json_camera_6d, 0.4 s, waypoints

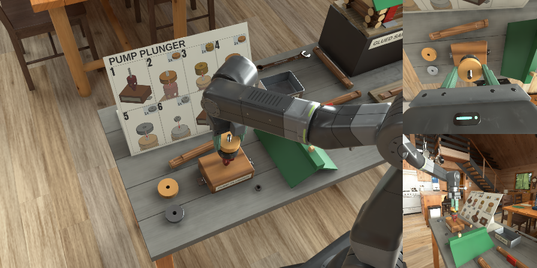R 70 16 981, 0 60 80, 91 -33 25, 56. Base. Camera 952, 1 -60 -80
{"arm": {"position": [0.070, 0.016, 0.981], "rotation": [-0.410, -0.732, 0.544, 0.912, -0.326, 0.248], "gripper": 0.056}, "base": [0.000, 0.000, 0.000]}

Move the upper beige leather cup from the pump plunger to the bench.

{"arm": {"position": [0.071, -0.009, 0.946], "rotation": [-0.410, -0.732, 0.544, 0.912, -0.326, 0.248], "gripper": 0.041}, "base": [0.000, 0.000, 0.000]}
